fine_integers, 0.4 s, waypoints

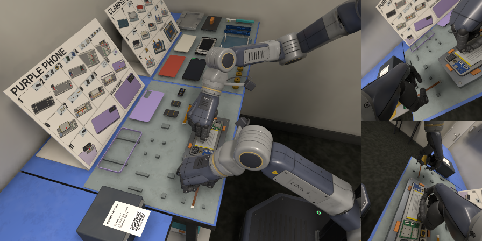R 450 4 27, -1 1 -100, 20 98 0, 0, tips 17 41 106, 21 50 107, 7 44 66, -10 41 59, -21 40 53. L 432 181 33, 0 0 -100, -100 -2 0, 7, tips 18 -31 106, 18 -62 108, 6 -44 74, -10 -40 66, -21 -39 60. Base. Camera 346 537 636, 23 -67 -71, -95 -30 -3
45016,363,2703,-3134,-31202,-76,0,1717,4088,10562,2092,5026,10678,679,4389,6612,-955,4062,5895,-2114,4005,5340,43199,18122,3329,-22418,21980,17,661,1767,-3131,10617,1809,-6233,10802,626,-4351,7427,-956,-4002,6644,-2066,-3889,5972,0,0,0

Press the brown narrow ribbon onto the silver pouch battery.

45749,-529,4479,-5429,-30940,1,14,1904,4981,10070,2093,4231,10264,680,4490,6319,-1055,4215,5601,-2114,4105,5140,43154,18108,3374,-22410,21974,14,636,1768,-3164,10623,1800,-6238,10806,621,-4360,7492,-958,-4004,6661,-2138,-3891,5985,8,7,-2
